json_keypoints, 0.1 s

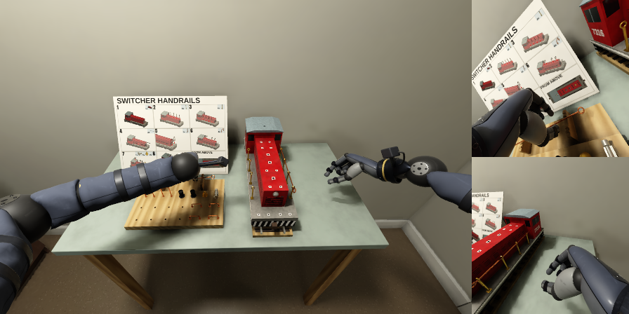R 565 -311 914, 4 64 -77, 100 0 6, 4, tips 15 32 125, 16 60 125, 6 43 74, -10 40 66, -21 39 59. L 634 134 863, 19 5 -98, -96 -20 -19, 9, tips 15 -29 124, 15 -64 125, 6 -44 74, -10 -40 66, -21 -39 60. Base. Camera 135 -2 1374, 76 -2 -65, -2 -100 0
{"right": {"points": [559.7, -387.9, 1005.9, 552.6, -311.2, 913.1, 577.0, -311.2, 914.4], "thumb": [15.4, 32.5, 124.9], "index": [15.8, 60.4, 125.4], "middle": [6.5, 43.3, 74.2], "ring": [-9.6, 39.8, 66.4], "little": [-21.0, 39.4, 59.4]}, "left": {"points": [611.5, 127.9, 980.2, 620.0, 130.7, 859.7, 648.2, 136.5, 865.4], "thumb": [15.1, -29.5, 123.9], "index": [15.5, -64.1, 125.3], "middle": [6.5, -43.6, 74.2], "ring": [-10.2, -40.3, 66.1], "little": [-21.2, -38.8, 59.7]}, "base": [0.0, 0.0, 0.000]}

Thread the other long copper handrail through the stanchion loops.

{"right": {"points": [559.9, -388.3, 1005.7, 552.8, -311.6, 912.9, 577.1, -311.5, 914.3], "thumb": [15.5, 32.2, 124.1], "index": [15.3, 60.0, 125.3], "middle": [6.4, 43.5, 73.7], "ring": [-9.6, 39.7, 66.5], "little": [-20.8, 39.4, 59.5]}, "left": {"points": [619.3, 108.8, 985.2, 619.2, 110.7, 864.3, 648.2, 116.0, 868.0], "thumb": [15.3, -29.2, 123.9], "index": [15.4, -64.4, 125.3], "middle": [6.4, -43.5, 74.2], "ring": [-10.2, -40.4, 66.1], "little": [-21.7, -39.5, 58.8]}}
